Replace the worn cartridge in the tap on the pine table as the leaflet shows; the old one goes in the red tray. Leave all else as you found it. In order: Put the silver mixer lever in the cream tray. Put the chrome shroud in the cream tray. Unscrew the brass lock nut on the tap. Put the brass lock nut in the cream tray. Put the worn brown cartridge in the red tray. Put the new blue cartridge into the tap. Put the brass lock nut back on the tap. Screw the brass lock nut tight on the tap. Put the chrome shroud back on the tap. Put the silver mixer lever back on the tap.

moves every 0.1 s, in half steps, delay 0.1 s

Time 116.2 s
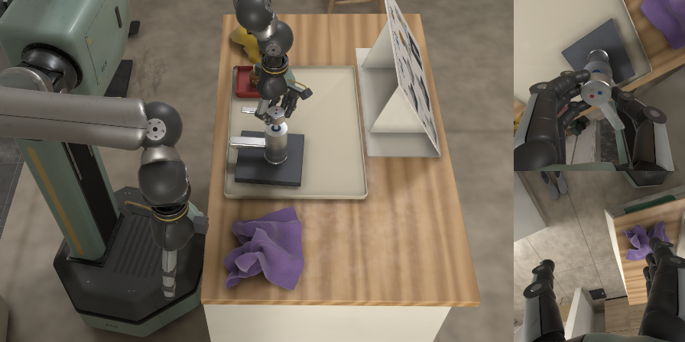C553 R461745391500600500521500598126t500425645i523574647m500574647r477574647e389669411 L505777505500600500436500423037t500524644i523479646m500469647r477483645e480684573

L498502504499498498500
hold
L497498503500500500500
hold
hold
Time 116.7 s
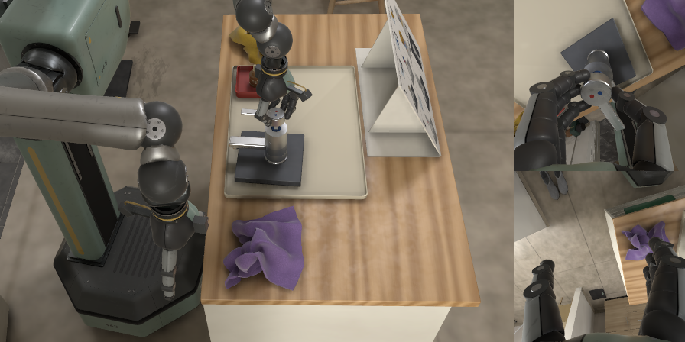C553 R461745391500600500521500598126t500425645i523574647m500574647r477574647e389669411 L505778505500600500436500423037t500524644i523479646m500469647r477483645e480685573

L498500501
L500502500500498500500
L500504500
L498508501
L497510503
L498508504
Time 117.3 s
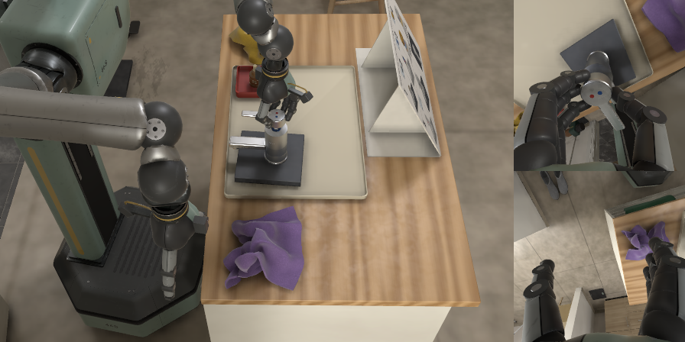C553 R461745391500600500521500598126t500425645i523574647m500574647r477574647e389669411 L505780504500600500437500422037t500524644i523479646m500469647r477483645e481685572

L498508504
L498508501
L498510501t500477491m500525493r500505499
L498510501
L498510501
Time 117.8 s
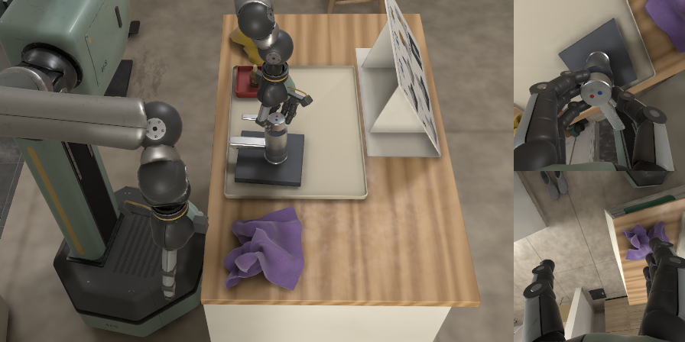C553 R461745391500600500521500598126t500425645i523574647m500574647r477574647e389669411 L505783504500600500437500422037t500524644i523479646m500469647r477483645e482687572

L498510501
hold
hold
hold
L498498501
hold
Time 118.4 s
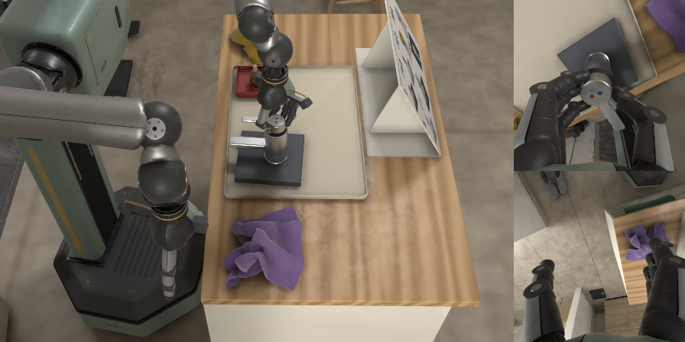C553 R461745391500600500521500598126t500425645i523574647m500574647r477574647e389669411 L505784504500600500437501422037t500524644i523479646m500469647r477483645e482688572

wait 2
L498500501t500486495i500507498m500516496r500503499
L498502501t500498500i500501500m500503500r500501500
L498504504t500501500i500499500m500499500r500499500
hold
Lt500500499i500499500m500499500r500498500
Lt500501500i500499500m500499500
